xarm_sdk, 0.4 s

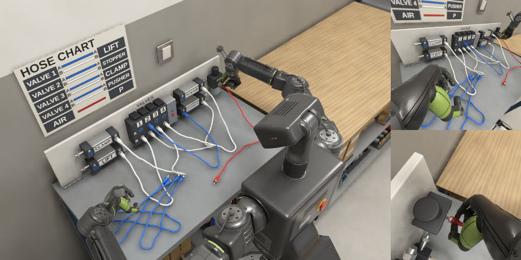R 671 -368 94, 35 40 -85, 2 -90 -43, 3, tips 19 33 107, 18 58 108, 7 45 62, -10 43 55, -22 42 51. L 361 343 184, -17 -65 -75, -97 25 0, 14, tips 17 -26 106, 17 -67 107, 6 -44 75, -10 -40 66, -21 -39 59. Base. Camera -284 616 1147, 55 -46 -70, -67 -74 -4
right.set_servo_cartesian([671.0, -368.4, 94.2, -153.3, -18.9, -8.0])
right.set_gripper_position(30)
right.move_thumb(18.7, 33.2, 106.9)
right.move_index(18.4, 57.8, 107.7)
right.move_middle(6.7, 45.3, 62.4)
right.move_ring(-10.3, 43.5, 55.4)
right.move_little(-22.1, 41.9, 50.6)
left.set_servo_cartesian([360.8, 343.4, 183.5, -180.0, -41.8, -104.6])
left.set_gripper_position(124)
left.move_thumb(16.8, -26.5, 105.9)
left.move_index(17.4, -67.4, 107.4)
left.move_middle(6.2, -43.7, 74.7)
left.move_ring(-9.7, -40.3, 65.8)
left.move_little(-21.2, -39.1, 59.2)
base.move(0.0, 0.0, 0.0)

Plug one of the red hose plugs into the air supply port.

right.set_servo_cartesian([673.7, -369.5, 96.8, -153.3, -18.9, -8.0])
right.set_gripper_position(0)
right.move_thumb(19.1, 43.8, 101.9)
right.move_index(20.8, 46.4, 99.7)
right.move_middle(6.7, 44.6, 63.1)
right.move_ring(-10.7, 43.1, 55.0)
right.move_little(-21.6, 41.9, 50.5)
left.set_servo_cartesian([360.9, 343.1, 183.6, -180.0, -41.8, -104.7])
left.set_gripper_position(125)
left.move_thumb(16.8, -26.9, 105.2)
left.move_index(16.6, -67.6, 107.4)
left.move_middle(6.1, -43.7, 74.9)
left.move_ring(-9.8, -40.3, 65.6)
left.move_little(-20.9, -39.1, 59.2)
base.move(0.1, 0.1, 0.0)
